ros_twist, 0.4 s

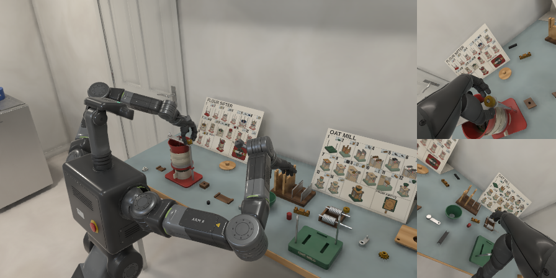R 459 -380 272, 0 0 -100, 100 0 0, 96, tips 13 -27 114, 21 122 114, 4 122 115, -13 123 111, -29 119 91. L 530 156 243, 1 2 -100, -99 -13 -2, 33, tips 15 -23 124, 24 -71 125, 6 -71 126, -10 -41 66, -21 -39 59. Base. Camera -407 -965 991, 61 64 -46, 70 -71 -6

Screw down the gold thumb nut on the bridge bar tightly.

right_twist: {linear: {x: 0.001, y: -0.001, z: -0.001}, angular: {x: 0.00, y: 0.00, z: 0.00}}
right_gripper: {position: 0.096}
right_thumb: {thumb_x: 0.000, thumb_y: 0.000, thumb_z: 0.000}
right_index: {index_x: 0.000, index_y: 0.000, index_z: 0.000}
right_middle: {middle_x: 0.000, middle_y: 0.000, middle_z: 0.000}
right_ring: {ring_x: 0.000, ring_y: 0.000, ring_z: 0.000}
right_little: {little_x: 0.000, little_y: 0.000, little_z: 0.000}
left_twist: {linear: {x: 0.001, y: 0.000, z: 0.000}, angular: {x: 0.01, y: 0.00, z: 1.89}}
left_gripper: {position: 0.033}
left_thumb: {thumb_x: 0.000, thumb_y: 0.000, thumb_z: 0.000}
left_index: {index_x: 0.000, index_y: 0.000, index_z: 0.000}
left_middle: {middle_x: 0.000, middle_y: 0.000, middle_z: 0.000}
left_ring: {ring_x: 0.000, ring_y: 0.000, ring_z: 0.000}
left_little: {little_x: 0.000, little_y: 0.000, little_z: 0.000}
cmd_vel: {linear: {x: 0.000, y: 0.000}, angular: {z: 0.000}}
